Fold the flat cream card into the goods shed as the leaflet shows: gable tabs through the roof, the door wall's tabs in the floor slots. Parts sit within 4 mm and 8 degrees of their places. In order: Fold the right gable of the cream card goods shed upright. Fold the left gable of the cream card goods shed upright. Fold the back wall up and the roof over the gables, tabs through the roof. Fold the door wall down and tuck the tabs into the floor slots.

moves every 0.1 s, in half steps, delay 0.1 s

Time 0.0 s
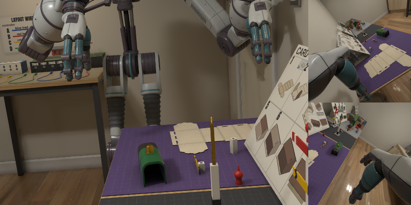C514 R446543545500600500491500400119t521487652i530630654m506630655e383532656 L580548570500600500509500600119t521513652i530370654m506370654e583549694

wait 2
B500499501
B501497503
B501495505
B502493507
B502492508
B503490509
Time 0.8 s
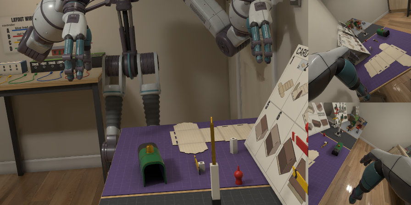C514 R447543545500600500493500400119t521487652i530630654m506630655e382532655 L580548572500600500508500600119t521513652i530370654m506370654e582549695

B503489511
B504487513
B504486514
B504484515
B504483517
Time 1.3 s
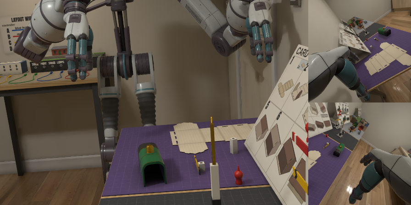C514 R448543543500600500497500400119t521487652i530630654m506630655e380532651 L581547575500600500503500600119t521513652i530370654m506370654e578549699

B505481519
B506480520
B506478521
B507477523
B507475525
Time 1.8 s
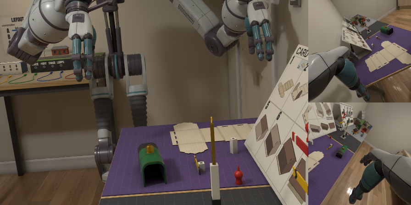C514 R452543540500600500503500400119t521487652i530630654m506630655e376532643 L582547581500600500497500600119t521513652i530370654m506370654e571549704

B507474526
B507473527
B508472528
B509470529
B509469530
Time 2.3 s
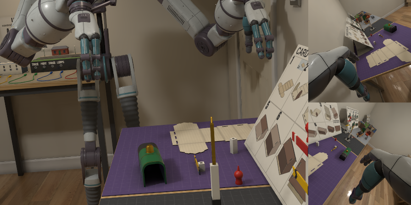C514 R457543537500600500512500401119t521487652i530630654m506630655e372532632 L583547590500600500488500599119t521513652i530370654m506370654e560549711

B509468531
B510467533
B510466534
B510465535
B510464535
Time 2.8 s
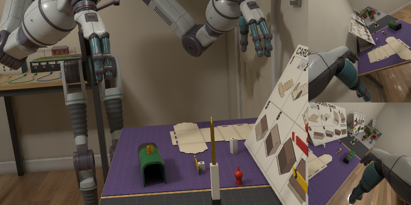C514 R463543533500600500524500403119t521487652i530630654m506630655e368532619 L582547600500600500476500597119t521513652i530370654m506370654e546549718

B511463536
B511462537
B512462538
B512461539
B512460540
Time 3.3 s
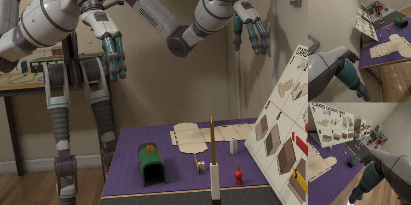C514 R471543530500600500536500407119t521487652i530630654m506630655e366532603 L580547612500600500464500593119t521513652i530370654m506370654e529549724

B512459541
B512459541
B512458541
B512458541
B513458542
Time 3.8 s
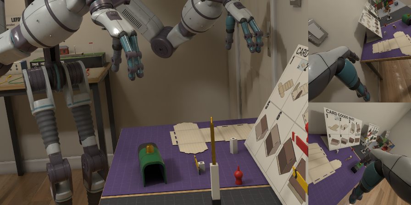C514 R479543528500600500548500412119t521487652i530630654m506630655e365532585 L577547623500600500452500588119t521513652i530370654m506370654e510549728

B513457543
B513457543
B513456543
B513456543
B513456544
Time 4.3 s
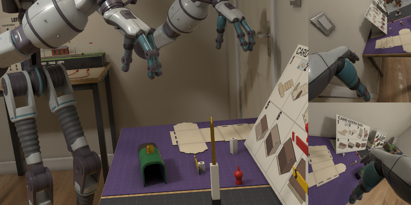C514 R490543527500600500561500421119t521487652i530630654m506630655e368532566 L571547637500600500439500579119t521513652i530370654m506370654e489549730

B513457544
B513457543
B513456543
B513456543
B513456543
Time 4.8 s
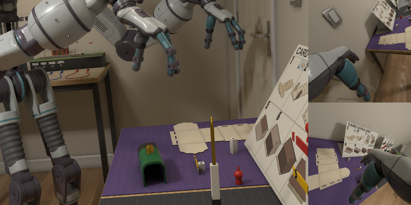C514 R500543528500600500573500431119t521487652i530630654m506630655e374532547 L563548649500600500427500569119t521513652i530370654m506370654e468549728

B513457543
B513457543
B513458542
B513458542
B513458541
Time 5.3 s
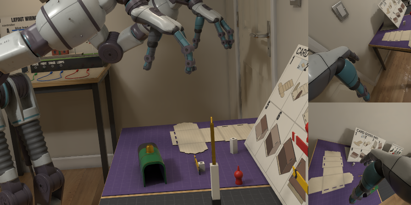C514 R509543529500600500582500442119t521487652i530630654m506630655e382532530 L554547658500600500418500558119t521513652i530370654m506370654e448549723

B512459541
B512460540
B512460540
B512461539
B511462538
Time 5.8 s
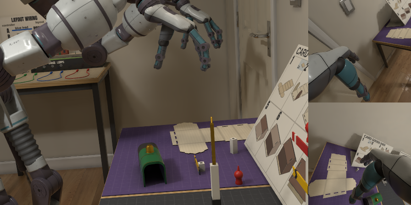C514 R517543532500600500589500454119t521487652i530630654m506630655e392532515 L544547666500600500411500546119t521513652i530370654m506370654e430549715

B511462537
B511463536
B510464536
B510465535
B510466534
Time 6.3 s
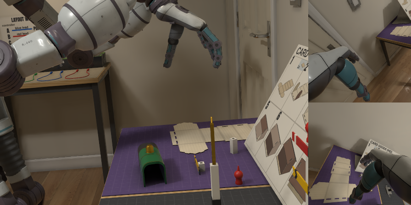C514 R526543537500600500595500468119t521487652i530630654m506630655e403532503 L533547673500600500405500532119t521513652i530370654m506370654e414549706

B510467532
B509468531
B508469530
B508471529
B508472528
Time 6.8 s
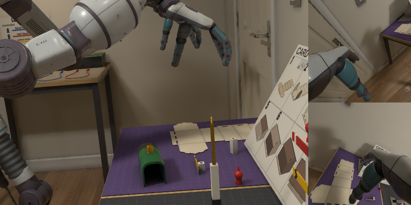C514 R532543541500600500598500479119t521487652i530630654m506630655e414532493 L523547677500600500402500521119t521513652i530370654m506370654e401549696

B508473527
B507474525
B507476524
B507477523
B506479522
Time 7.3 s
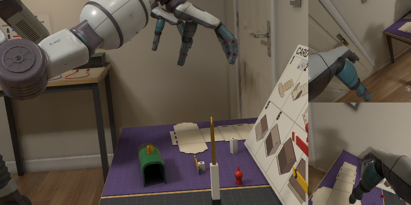C514 R536543545500600500599500488119t521487652i530630654m506630655e423532486 L515547680500600500401500512119t521513652i530370654m506370654e392549688

B505480520
B505481518
B505483516
B504484515
B504486514
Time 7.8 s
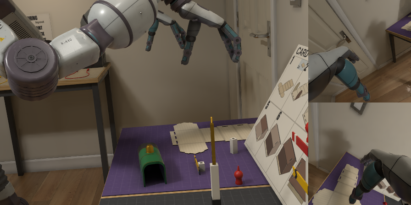C514 R540543549500600500600500495119t521487652i530630654m506630655e431532482 L509547682500600500400500505119t521513652i530370654m506370654e386549681

B504487513
B503489511
B502491509
B502492508
B502494506
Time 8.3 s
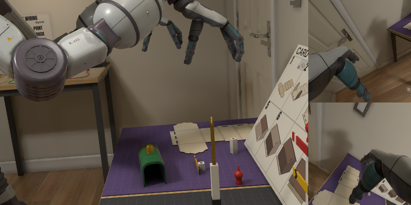C514 R541543551500600500600500499119t521487652i530630654m506630655e435532479 L506547682500600500400500501119t521513652i530370654m506370654e382549676

B501495505
hold
hold
hold
hold
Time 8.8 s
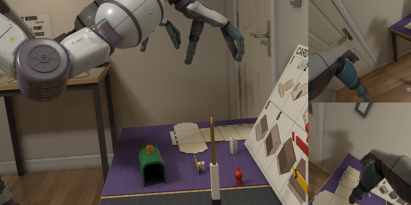C514 R542543551500600500600500501119t521487652i530630654m506630655e437532479 L504547682500600500400500499119t521513652i530370654m506370654e381549675

hold
hold
hold
Lt518490503i501493497m500497500
Lt556457498i503479490m500483497
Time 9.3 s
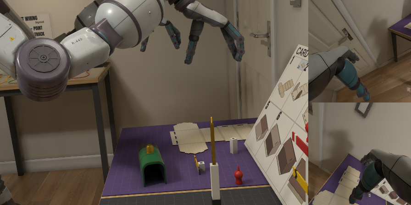C514 R542543552500600500600500501119t521487652i530630654m506630655e437532479 L504547683500600500400500499119t521513652i530370654m506370654e381549675

Lt574420477i506462476m500467491
Lt554394452i506461472m500455481
Lt506398442m501459476
Lt478433459m501479485
Lt477470483i501493493m500492492
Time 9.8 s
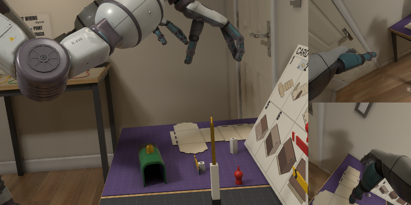C514 R542543552500600500600500501119t521487652i530630654m506630655e437532479 L504547683500600500400500499058t602406611i536333631m506323637e381549675

Lt487493500i502499499m500506505
Lt492507512i503510509m500557525
Lt485516519i503525519m501618503
Lt475523519i502531520m501622454
Lt474520512i502520512m501577430
